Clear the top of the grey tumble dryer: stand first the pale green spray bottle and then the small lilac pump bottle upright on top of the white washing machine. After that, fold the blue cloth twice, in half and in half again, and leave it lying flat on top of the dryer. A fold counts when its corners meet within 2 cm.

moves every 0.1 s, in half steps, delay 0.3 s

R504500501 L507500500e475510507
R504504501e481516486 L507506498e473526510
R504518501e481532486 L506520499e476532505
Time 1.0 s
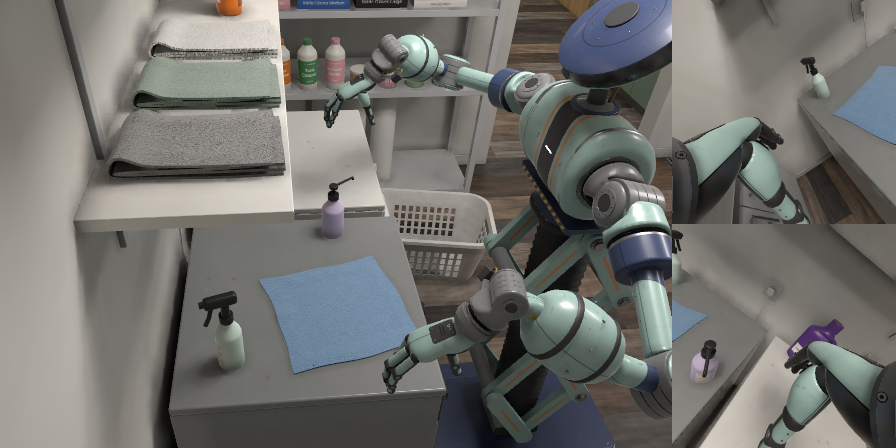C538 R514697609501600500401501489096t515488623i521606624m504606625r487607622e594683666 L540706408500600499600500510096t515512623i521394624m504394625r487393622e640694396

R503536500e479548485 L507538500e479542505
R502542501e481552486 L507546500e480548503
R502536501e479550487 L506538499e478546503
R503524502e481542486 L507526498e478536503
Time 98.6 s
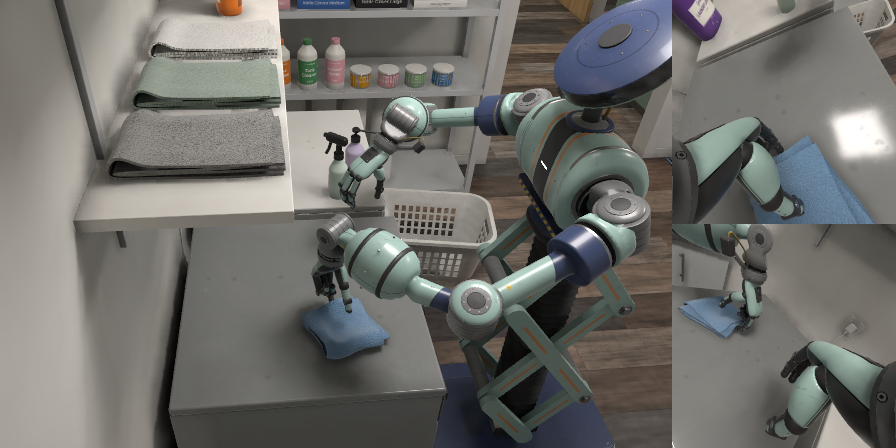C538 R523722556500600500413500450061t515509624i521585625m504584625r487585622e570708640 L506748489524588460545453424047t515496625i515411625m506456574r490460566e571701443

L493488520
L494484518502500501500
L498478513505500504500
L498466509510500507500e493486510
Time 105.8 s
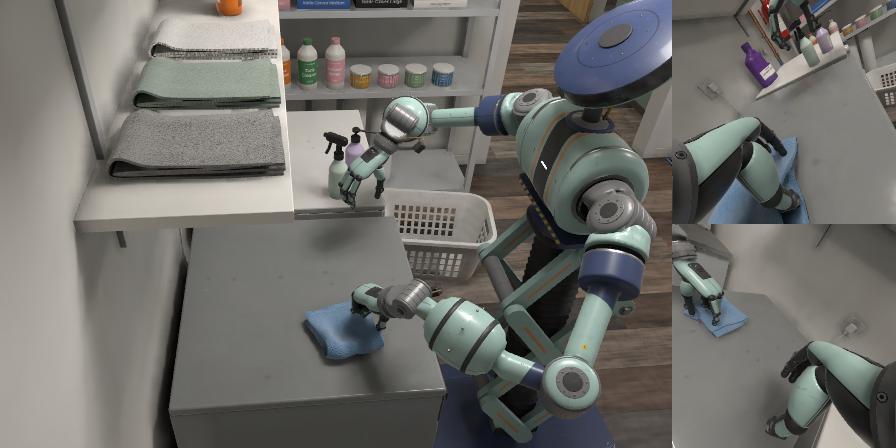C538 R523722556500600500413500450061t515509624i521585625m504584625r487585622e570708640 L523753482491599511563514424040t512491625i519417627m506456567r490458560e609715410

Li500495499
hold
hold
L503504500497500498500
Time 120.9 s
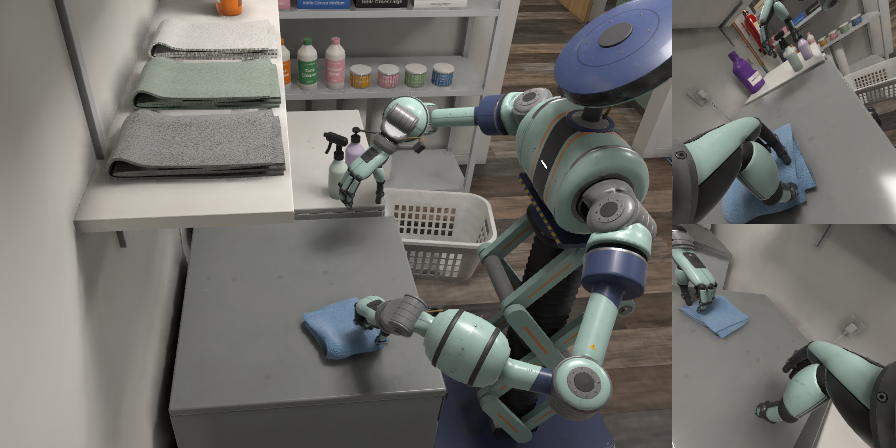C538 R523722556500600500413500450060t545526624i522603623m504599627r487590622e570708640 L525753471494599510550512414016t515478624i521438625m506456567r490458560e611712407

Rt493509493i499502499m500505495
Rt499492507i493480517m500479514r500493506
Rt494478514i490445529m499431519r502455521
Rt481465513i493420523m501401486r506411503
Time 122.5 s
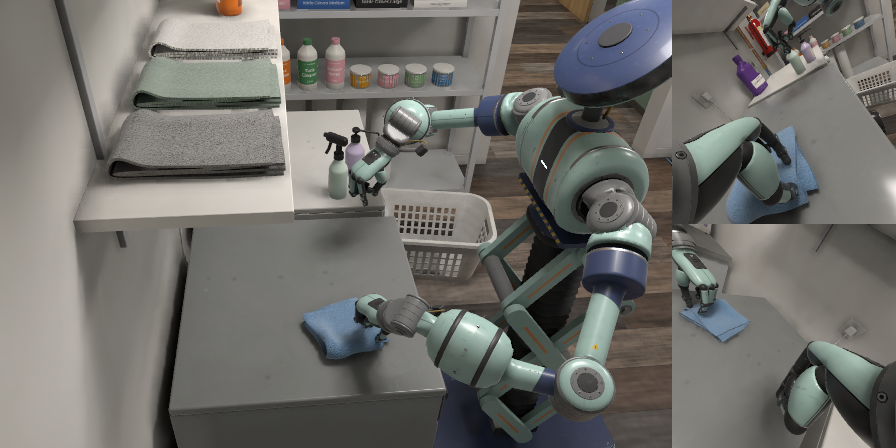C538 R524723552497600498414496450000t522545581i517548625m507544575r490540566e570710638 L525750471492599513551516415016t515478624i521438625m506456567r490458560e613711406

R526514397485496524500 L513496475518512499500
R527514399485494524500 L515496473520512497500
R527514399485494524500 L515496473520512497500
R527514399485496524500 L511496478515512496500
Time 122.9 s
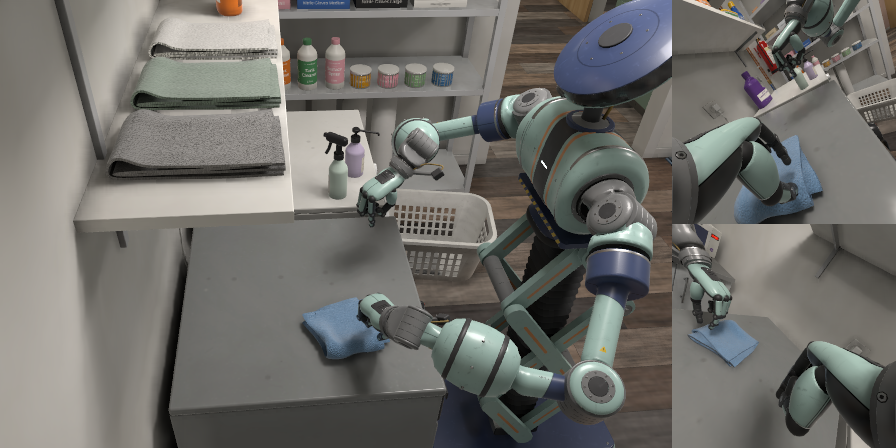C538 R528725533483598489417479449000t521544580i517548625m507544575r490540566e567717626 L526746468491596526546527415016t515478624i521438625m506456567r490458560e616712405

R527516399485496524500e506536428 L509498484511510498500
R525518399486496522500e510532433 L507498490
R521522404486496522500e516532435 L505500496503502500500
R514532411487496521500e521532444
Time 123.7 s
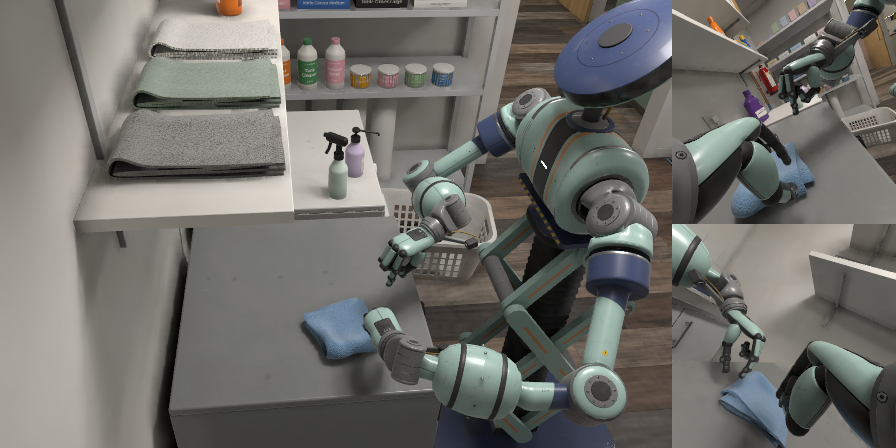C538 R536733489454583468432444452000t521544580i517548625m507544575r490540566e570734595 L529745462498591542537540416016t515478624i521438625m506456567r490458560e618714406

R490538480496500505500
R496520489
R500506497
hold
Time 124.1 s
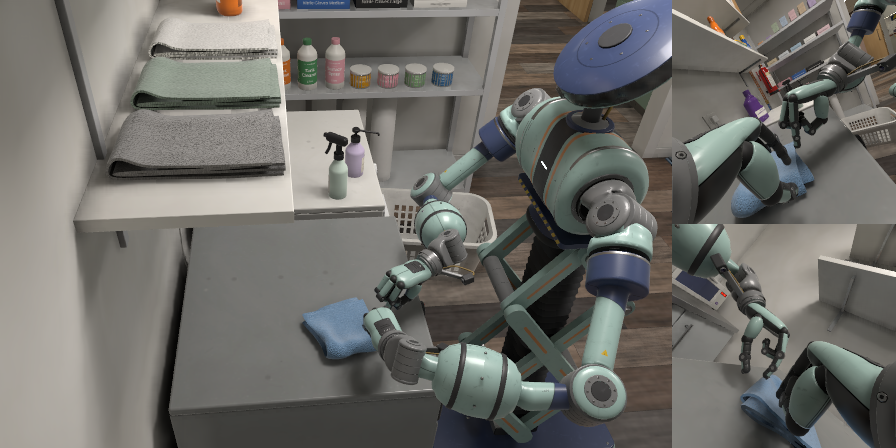C538 R533745478448578464437437455000t521544580i517548625m507544575r490540566e575740589 L529745462498591542537540416016t515478624i521438625m506456567r490458560e618714405

hold
R504510495 L500504500500492497500
R504522488 L497510500499484494500
R507528488 L497514500499480494500
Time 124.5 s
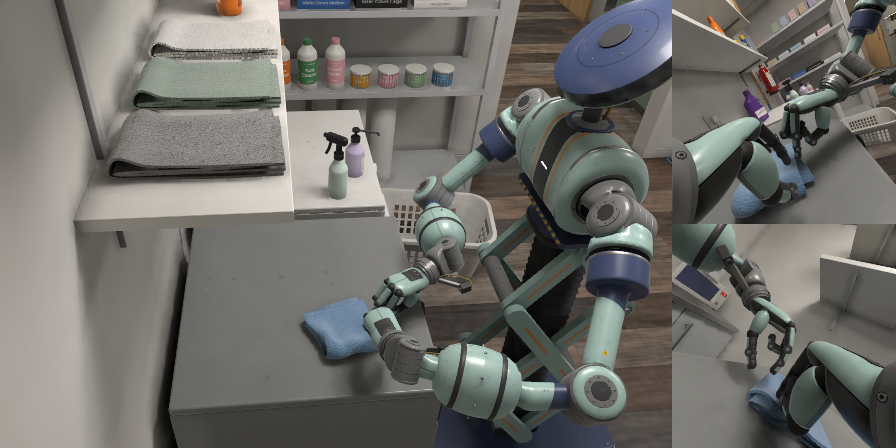C538 R532748477448577463438436455000t521544580i517548625m507544575r490540566e577741588 L529745462498591542537540416016t515478624i521438625m506456567r490458560e618714405

R506524492 L496514502501482496500
R505520496 L495514506500486497500e486506509
R503516500 L492510511498490499500
L493504512499494502500
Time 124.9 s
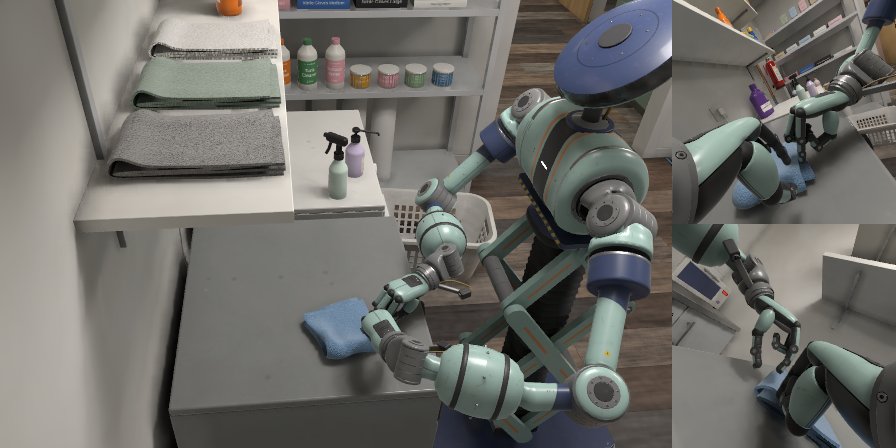C538 R532752475448577463438436456000t521544580i517548625m507544575r490540566e578742587 L528747462497591541546538420016t515478624i521438625m506456567r490458560e619714405

R502504501i500499500 L495502514
L495500514500498500500
Ri500498499 L494498515
L494496518
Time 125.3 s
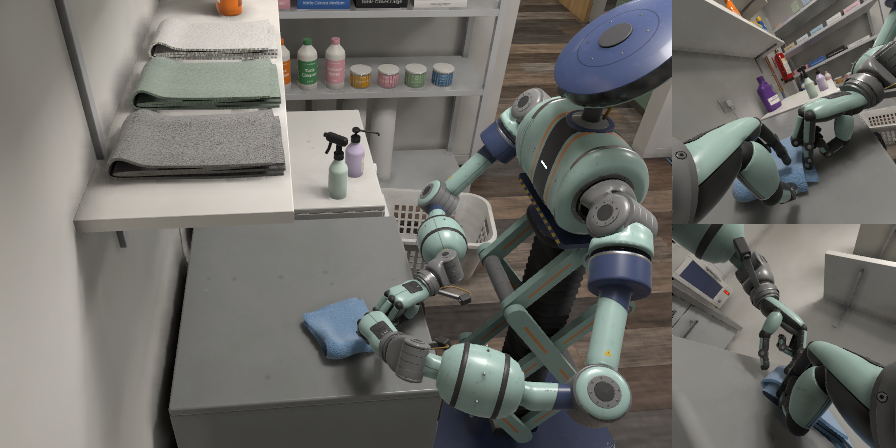C538 R532755474448576462438435456000t521544580i517549625m507544575r490540566e580743586 L526750465495591541553537424016t515478624i521438625m506456567r490458560e619715405

Ri500498499 L494494518
L494496515
L496498512
Ri500499500 L498498506
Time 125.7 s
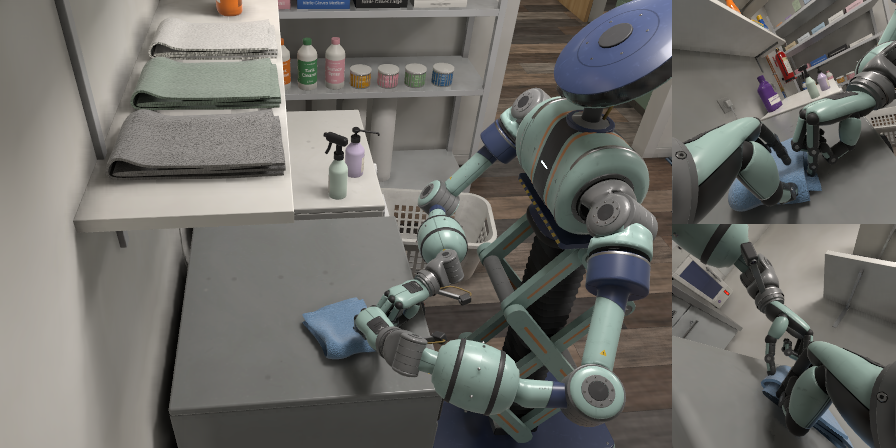C538 R532755474448576462438435456000t521544580i517548625m507544575r490540566e580743586 L524750468495591541553537424016t515478624i521438625m506456567r490458560e617715406

L500498503
Ri500501500
Ri500499500
L503498500498500499500
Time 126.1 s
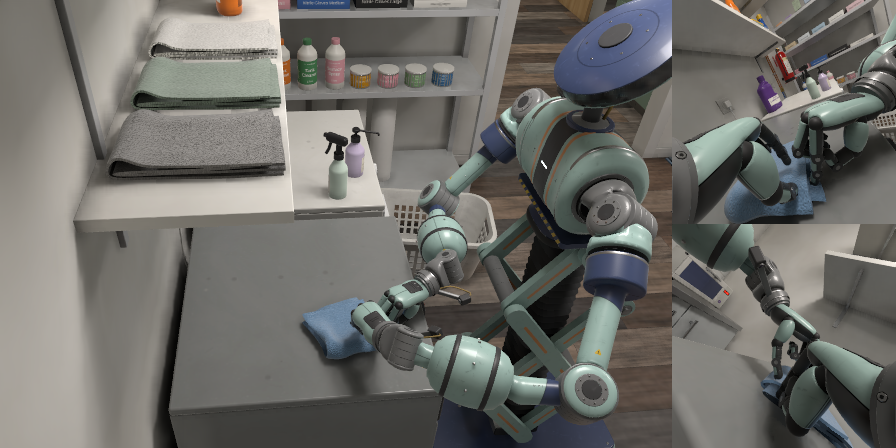C538 R532755474448576462438435456000t521544580i517548625m507544575r490540566e580743586 L522749470495591541553537424016t515478624i521438625m506456567r490458560e615716407

L503490500491502496500
Ri500498499 L503484500484504491500
L506484495481504489500
Ri501497499 L510490490481504489500
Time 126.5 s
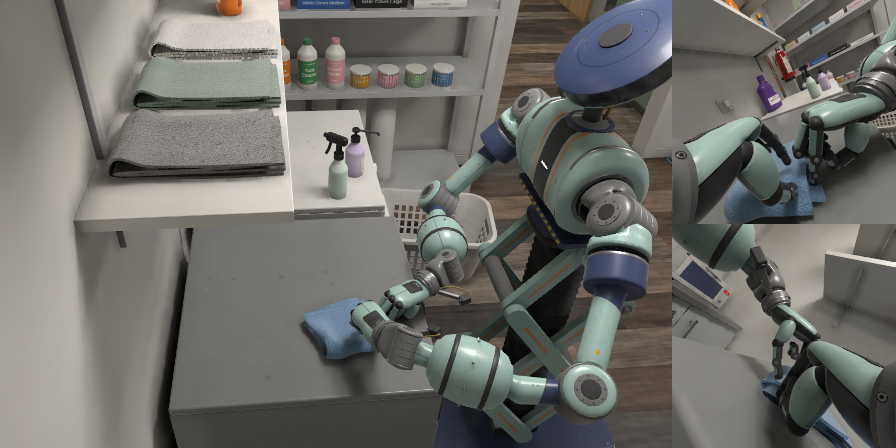C538 R532755474448576462438435456000t521544580i517549625m507544575r490540566e580743586 L523749470496592538553534422016t515478624i521438625m506456567r490458560e614715407

Ri501496499 L508494489488502493500
Ri501495499
hold
hold
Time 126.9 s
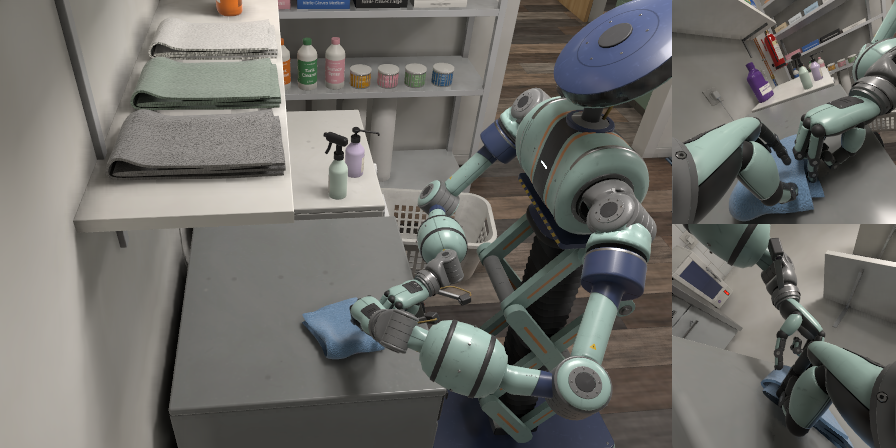C538 R532755474448576462438435456000t521544580i517549625m507544575r490540566e580743586 L524747468504596527553521418016t515478624i521438625m506456567r490458560e611711407

Lt497516500i500492500
Lt497519500i500485502
Li499485502
Li500485501
Ri500495498 Li501485500
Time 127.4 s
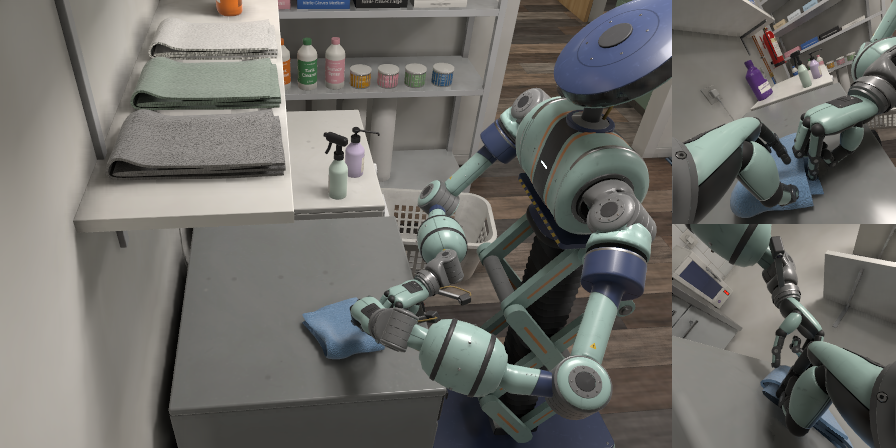C538 R532755474448576462438435456000t521544580i517549625m507544575r490540566e580743586 L524747468504596527553521418025t514485625i521434625m506456567r490458560e611711407

Li501485499
Li501485498
Li501485497
Li501485496
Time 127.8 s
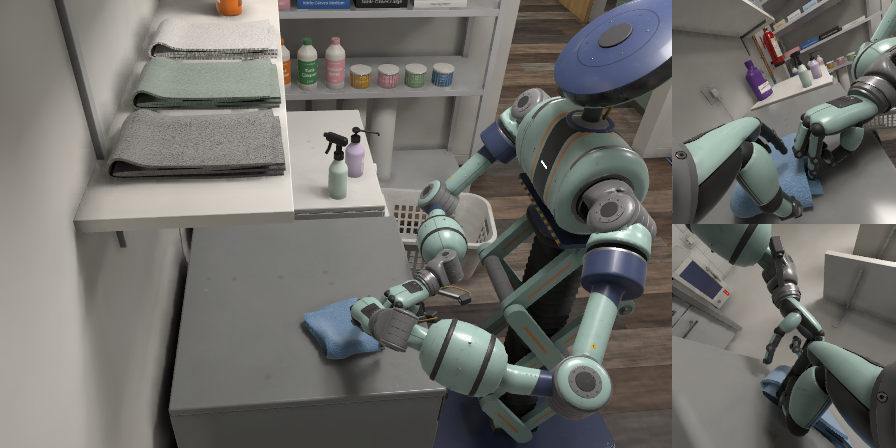C538 R532755474448576462438435456000t521544580i517548625m507544575r490540566e580743586 L524747468504596527553521418047t512497624i521413627m506456567r490458560e611711407

Li501486495
Li501487495
hold
L504500501i500495498
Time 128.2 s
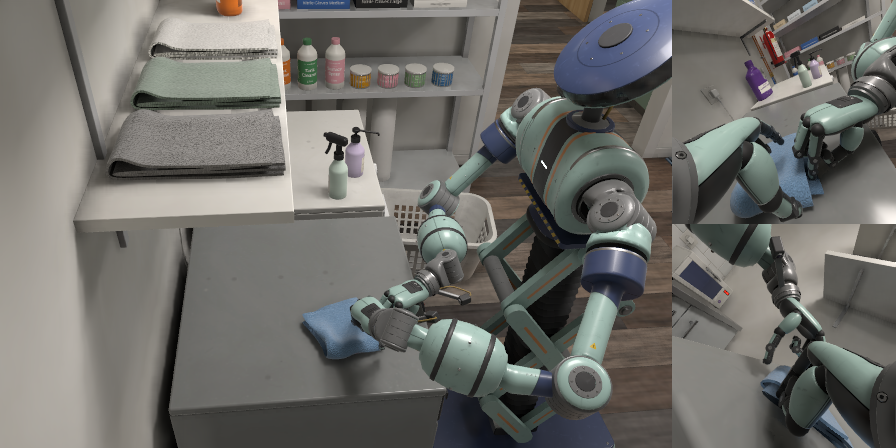C538 R532755474448576462438435456000t521544580i517548625m507544575r490540566e580743586 L524747468504596527553521418057t512497624i522394623m506456567r490458560e611711407

Ri501495498 L507510500502500501500i500496498
L511522498503500502500
L509528502505498504500
Ri501493497 L504526505
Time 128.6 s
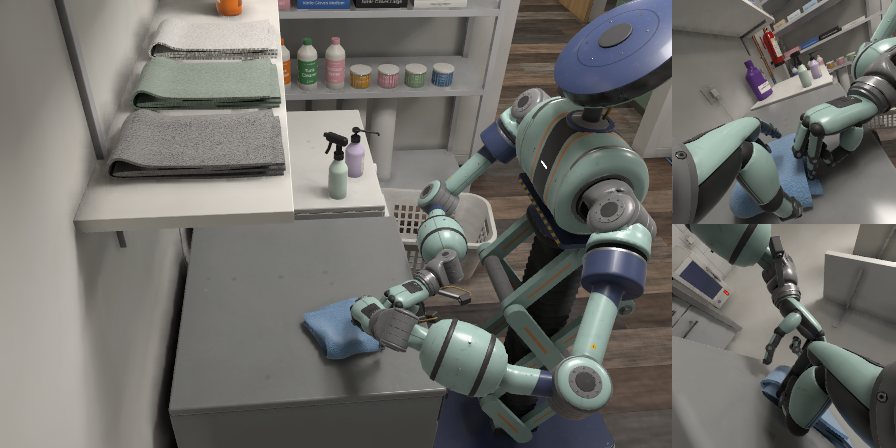C538 R532755474448576462438435456000t521544580i517548625m507544575r490540566e580743586 L524747468504596527553521418062t512497624i523383619m506456567r490458560e611711407

Ri501492497 L501516508
Ri501492496 L498506509502500501500
Ri502491496 L497498510
L497494510
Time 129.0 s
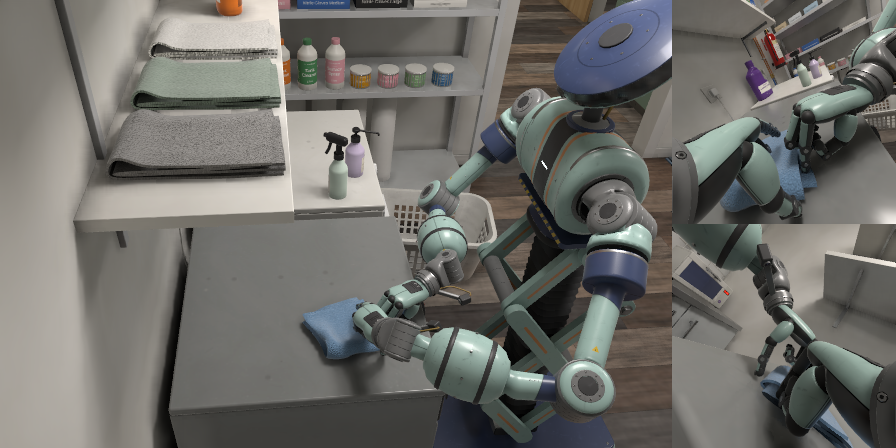C538 R532755474447576462438435456000t521544580i517547624m507544575r490540566e580743586 L525753469502596529553523419063t512497624i523381618m506456567r490458560e613713407

Ri502491496 L498490509
Ri501490496 L498490506
Ri500492496 L499490504
Ri499494497 L499490504
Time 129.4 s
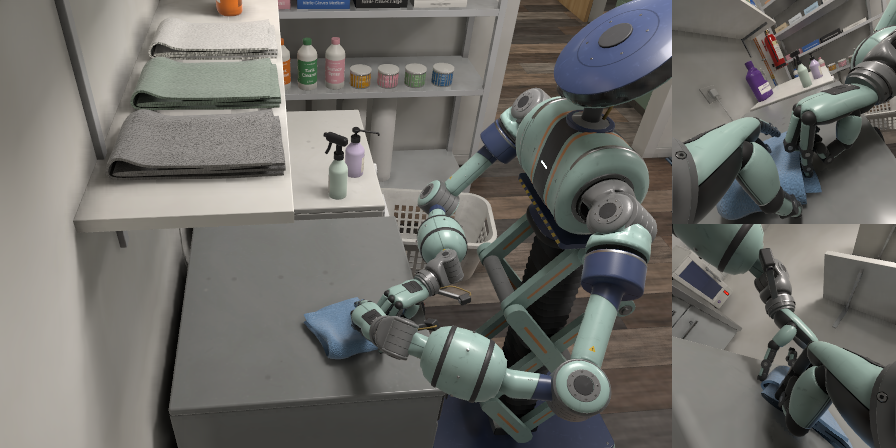C538 R532755474447576462438435456000t521544580i519544623m507544575r490540566e580743586 L524753471502595530553524419063t512497624i523381618m506456567r490458560e612714408

Ri500493496 L500492503
Ri500496498
Ri499497498
Ri501493496
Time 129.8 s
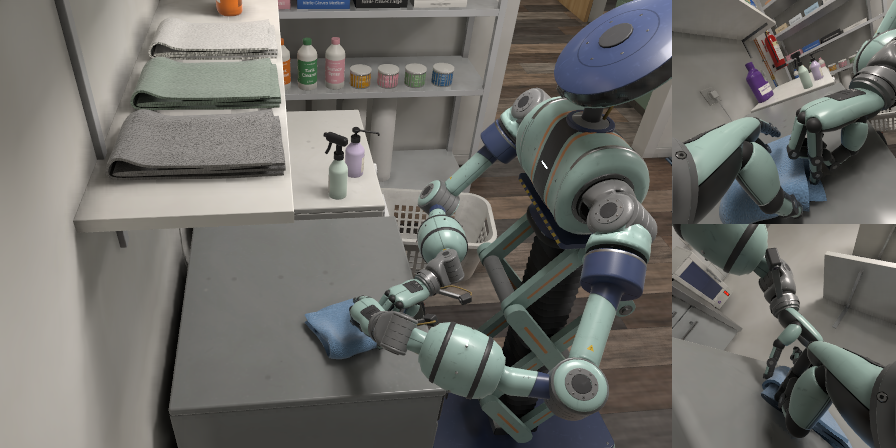C538 R533754474448576462438435456000t521543581i519542622m507544575r490540566e580743586 L523751472502595530553524419064t512497624i523381618m506456567r490458560e611714408

Ri500497498
Ri500498499
L502498501
Ri500497499 L501494506
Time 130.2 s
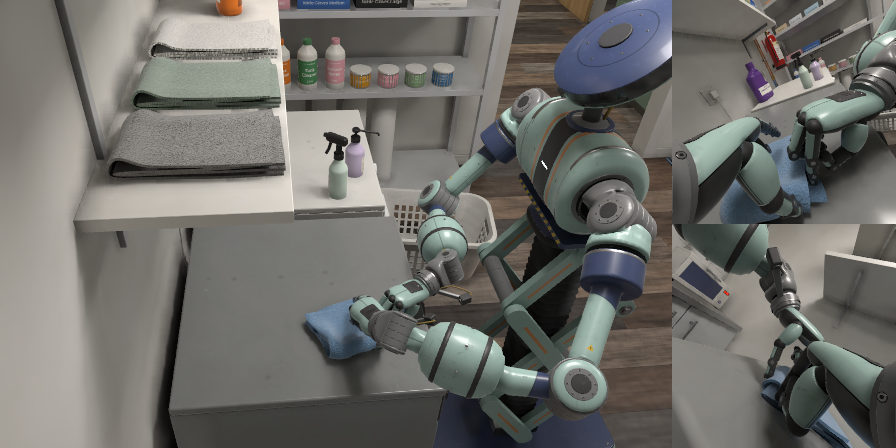C538 R532754474448576462438435456000t521544580i518543622m507544575r490540566e580743586 L523751472502595530553524419064t512497624i523381618m506456567r490458560e611714408

Ri500496498 L499492512
L498492513
L497496515
Ri500495498 L497498515
L496498512
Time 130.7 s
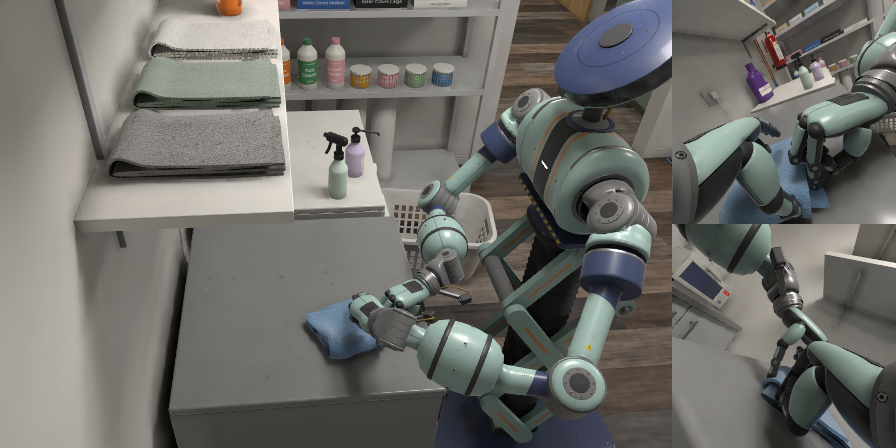C538 R533754474448576462438435456000t521544580i518543623m507544575r490540566e580743586 L523750474502595530553524419064t512497624i523381618m506456567r490458560e610714409

Ri501495498
hold
Ri501494497
hold
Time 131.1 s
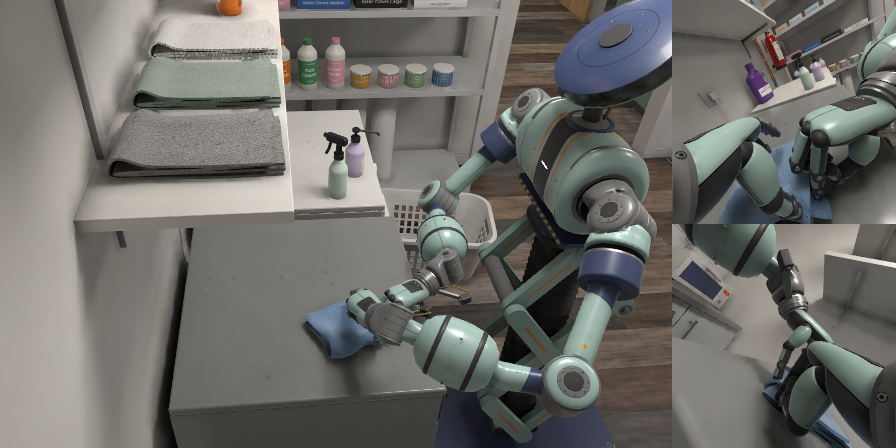C538 R532754474448576462438435456000t521544580i518543622m507544575r490540566e580743586 L521749476502595530553524419065t512498624i523381618m506456567r490458560e608714410

L502498501
Ri500496498 L502494501
L500492503
L499490504
L498492509e475498514
L496496512
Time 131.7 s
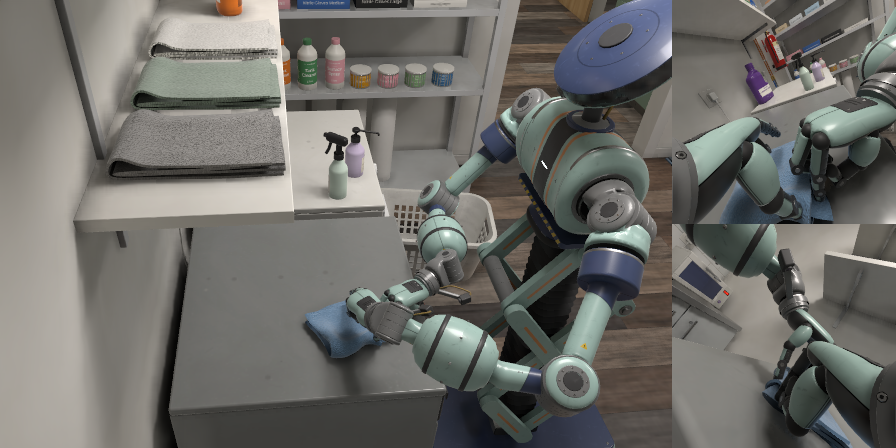C538 R532754474447576462438435456000t521544580i518542622m507544575r490540566e580743586 L521749476502595530553524419065t512498624i523381618m506456567r490458560e608714410

L493498512
L494502515
L496502512
hold
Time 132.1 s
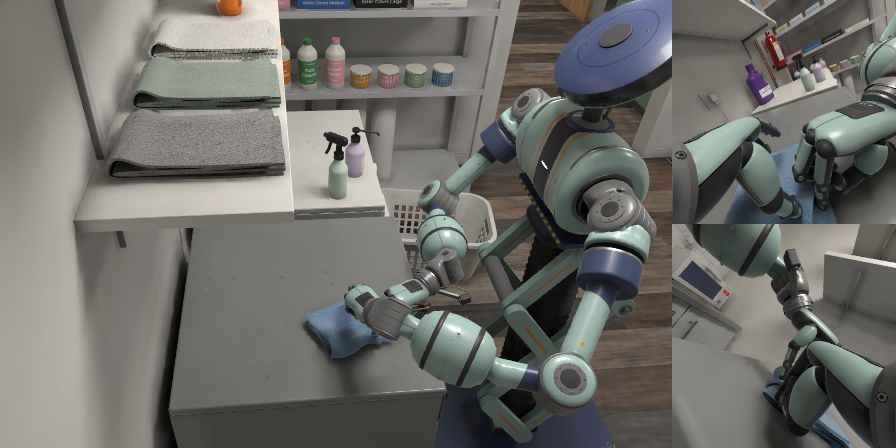C538 R532754474447576462438435456000t521544580i518542622m507544575r490540566e580743586 L520748478502595530553524419065t512498624i523381618m506456567r490458560e606713411

L500500503
L502500501
hold
L504500498
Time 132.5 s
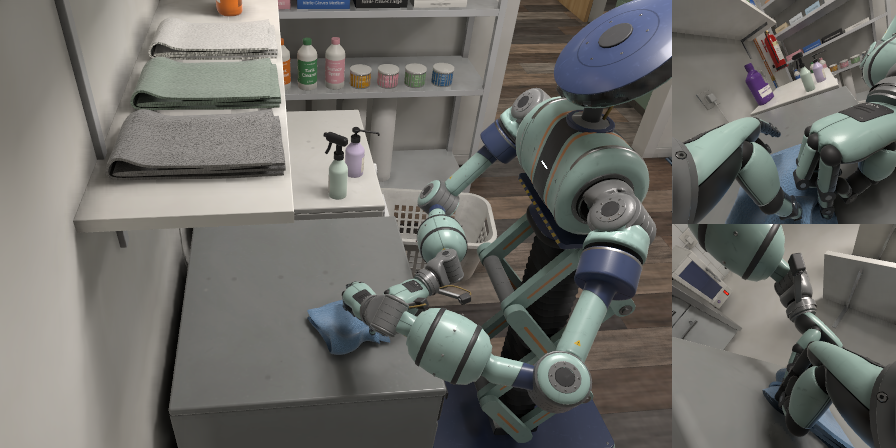C538 R532754474447576462438435456000t521544580i518542622m507544575r490540566e580743586 L519748480502596529553524419065t511498624i523381618m506456567r490458560e605714412

L508498493
L509496487
L511492486
L509486487500500500500
L508480489
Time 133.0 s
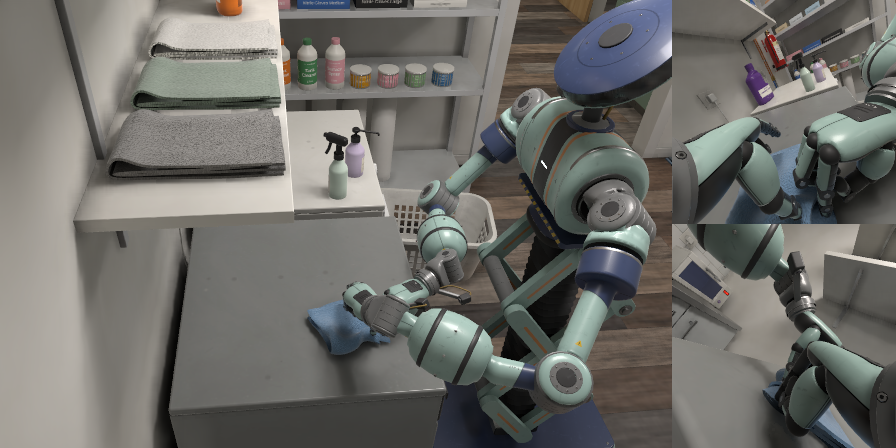C538 R532754474447576462438435456000t521544580i518542622m507544575r490540566e580743586 L520748479502596530553524419064t511498624i523381618m506456567r490458560e606713411

L506480492
L504488495
hold
hold
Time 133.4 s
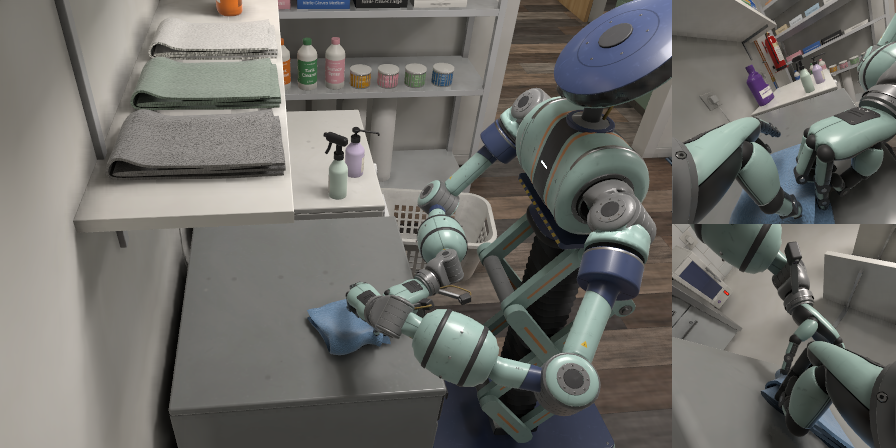C538 R532754474448576462438435456000t521544580i518542622m507544575r490540566e580743586 L521745477502596529553524419064t512497624i523381618m506456567r490458560e607712409

L501504506
L501512513
L498516516
L496516512
L496516512
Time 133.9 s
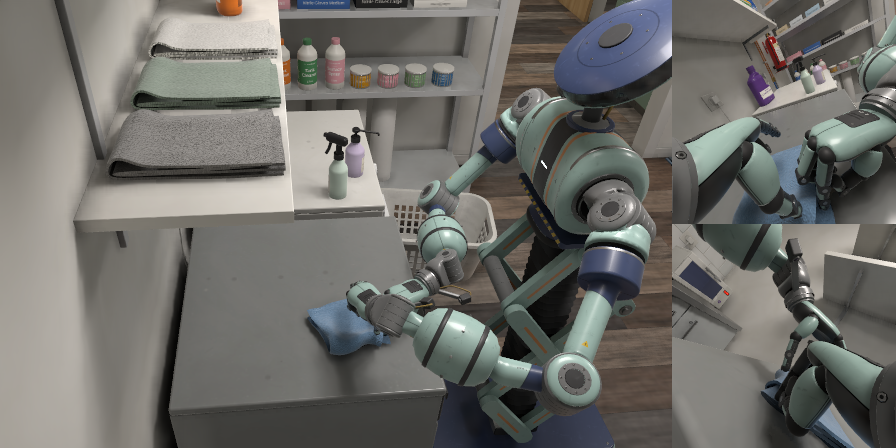C538 R532754474448576462438435456000t521544580i518542622m507544575r490540566e580743586 L521744477502596530553524419063t512497624i523381618m506456567r490458560e607712409

L497514515
L494508518
L490504520
L488502523
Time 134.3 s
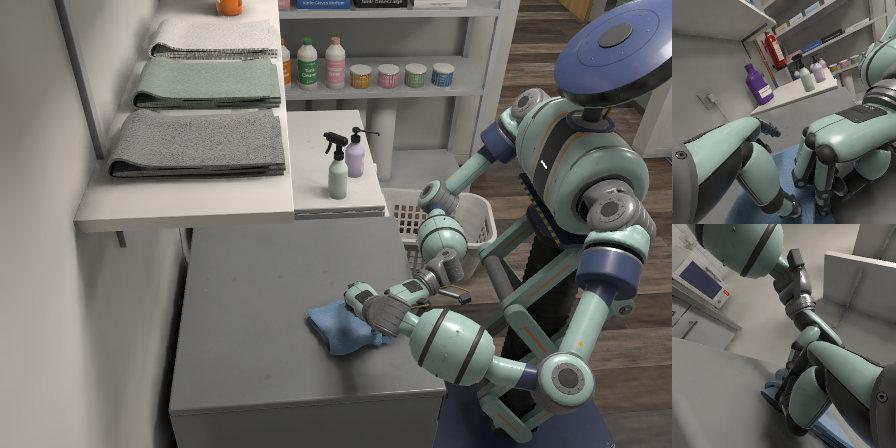C538 R532754474448576462438435456000t521544580i518542622m507544575r490540566e580743586 L520748480502596530553524419064t512497624i523381618m506456567r490458560e606714411

L485500527
L486500529
L487500528
L493498517
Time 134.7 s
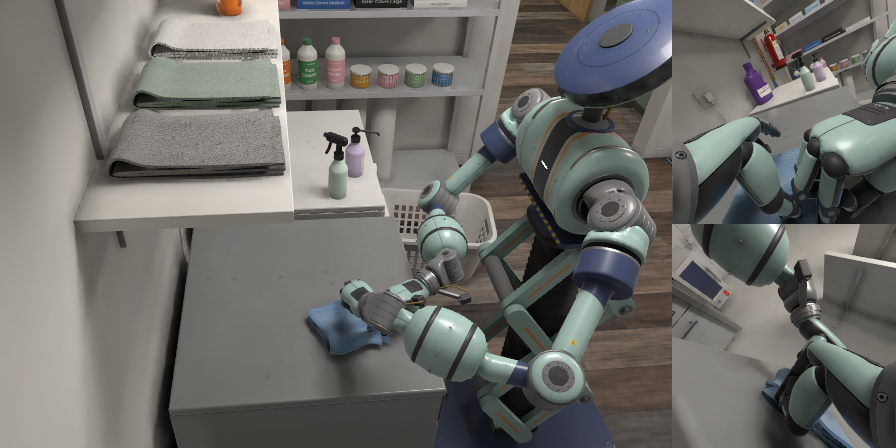C538 R532754474447576462438435456000t521544580i518542622m507544575r490540566e580743586 L518749484502596530553524419064t512498624i523381618m506456567r490458560e603715414

L498498506
hold
hold
R504494501 L501488498
